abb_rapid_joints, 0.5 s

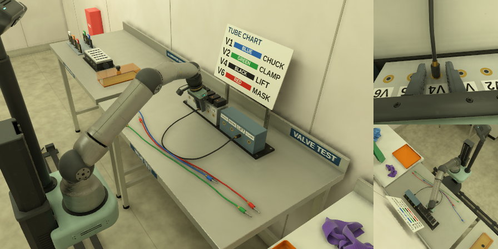R joints -5 52 27 65 -32 57 36, 714 213 67, 24 -1 -97, 1 100 -1, 32. Torso joints 475. Base. Camera -93 -887 907, 45 69 -57, 83 -55 0
MoveAbsJ [-5.0,51.7,27.3,64.8,-31.8,57.1,36.1], vmax, fine, tool0;
g_MoveTo 31.5;
Set_torso [474.6];
Set_base [0.0,0.0,0.0];

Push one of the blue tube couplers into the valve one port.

MoveAbsJ [-4.4,48.7,28.0,67.3,-31.3,56.5,35.5], vmax, fine, tool0;
